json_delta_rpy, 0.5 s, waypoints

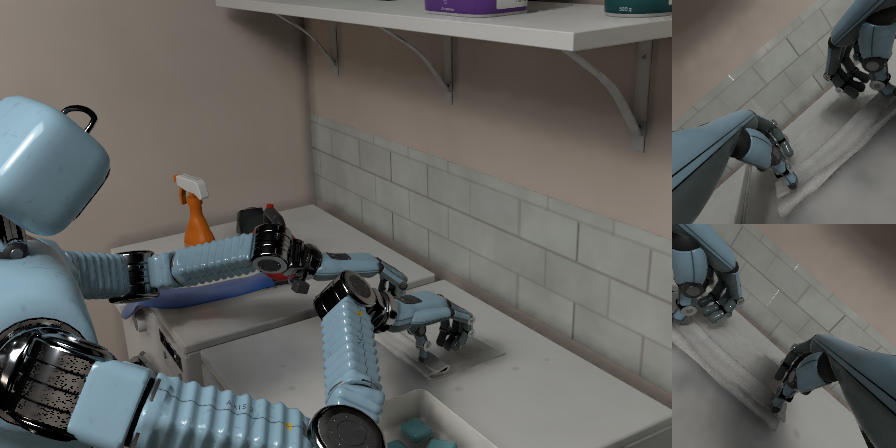R 683 -20 46, 17 2 -98, 97 14 17, 30, tips 16 66 127, 25 113 128, 7 113 127, -11 113 122, -28 116 106. L 683 154 45, 18 -3 -98, -97 14 -18, 30, tips 16 -66 128, 25 -113 128, 6 -112 127, -11 -113 122, -28 -116 106. Camera 22 -982 695, 43 84 -34, 88 -47 -6

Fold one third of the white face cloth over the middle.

{"right": {"position": {"x": -12.0, "y": 10.7, "z": -1.0}, "rotation": {"roll": 0.3, "pitch": -2.9, "yaw": 2.0}, "grip": 0.11, "thumb": {"thumb_x": 0.1, "thumb_y": 7.7, "thumb_z": -0.5}, "index": {"index_x": 0.0, "index_y": -10.2, "index_z": 0.0}, "middle": {"middle_x": 0.0, "middle_y": -10.2, "middle_z": 0.0}, "ring": {"ring_x": 0.0, "ring_y": -10.2, "ring_z": 0.0}, "little": {"little_x": -0.1, "little_y": -10.3, "little_z": 0.0}}, "left": {"position": {"x": -14.0, "y": -6.5, "z": -1.6}, "rotation": {"roll": -0.2, "pitch": -2.6, "yaw": -1.9}, "grip": 0.11, "thumb": {"thumb_x": 0.0, "thumb_y": -8.0, "thumb_z": -1.6}, "index": {"index_x": 0.0, "index_y": 11.2, "index_z": 0.0}, "middle": {"middle_x": 0.0, "middle_y": 10.2, "middle_z": 0.0}, "ring": {"ring_x": 0.0, "ring_y": 10.2, "ring_z": 0.0}, "little": {"little_x": -0.1, "little_y": 10.3, "little_z": 0.0}}}
